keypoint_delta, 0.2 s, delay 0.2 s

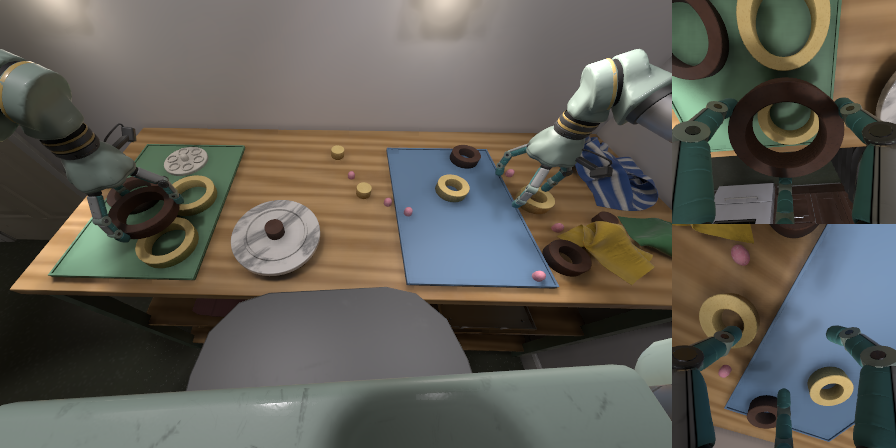R 450 429 422, -1 100 0, -100 -1 2, 105, tips 0 -61 146, 53 30 147, -52 30 146. L -401 392 322, 0 100 0, 92 0 40, 118, tips 0 69 148, 57 -31 148, -59 -32 148. Base. Camera 510, 0 81 58, 100 0 0

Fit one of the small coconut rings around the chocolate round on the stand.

R581517516506500500497501502t500500500i500500500m500500500 L500500500486500494513500506t499483502i483512501m521515501
